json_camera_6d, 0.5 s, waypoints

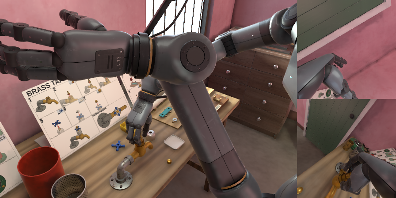R -27 138 854, -1 83 55, -56 45 -69, 30, tips 16 24 123, 26 69 124, 6 71 124, -13 40 66. L -157 -103 330, -86 -41 31, 49 -46 74, 96, tips 17 13 122, 29 -106 123, 6 -107 125, -18 -107 121. Base. Camera 721, 0 -84 -55
{"right": {"position": [-0.027, 0.138, 0.854], "rotation": [0.829, 0.316, -0.462, -0.560, 0.455, -0.693], "gripper": 0.030, "thumb": [0.016, 0.024, 0.123], "index": [0.026, 0.069, 0.124], "middle": [0.006, 0.071, 0.124], "ring": [-0.013, 0.040, 0.066]}, "left": {"position": [-0.157, -0.103, 0.330], "rotation": [0.163, -0.785, -0.598, 0.491, -0.461, 0.739], "gripper": 0.096, "thumb": [0.017, 0.013, 0.122], "index": [0.029, -0.106, 0.123], "middle": [0.006, -0.107, 0.125], "ring": [-0.018, -0.107, 0.121]}, "base": [0.000, 0.000, 0.000]}

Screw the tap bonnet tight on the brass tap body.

{"right": {"position": [-0.029, 0.136, 0.855], "rotation": [0.900, -0.228, 0.370, 0.435, 0.499, -0.750], "gripper": 0.025, "thumb": [0.017, 0.028, 0.123], "index": [0.026, 0.067, 0.124], "middle": [0.006, 0.065, 0.124], "ring": [-0.013, 0.040, 0.066]}, "left": {"position": [-0.158, -0.102, 0.329], "rotation": [0.163, -0.784, -0.599, 0.492, -0.462, 0.738], "gripper": 0.096, "thumb": [0.017, 0.013, 0.122], "index": [0.029, -0.106, 0.124], "middle": [0.006, -0.107, 0.125], "ring": [-0.018, -0.107, 0.121]}, "base": [0.000, 0.000, 0.000]}
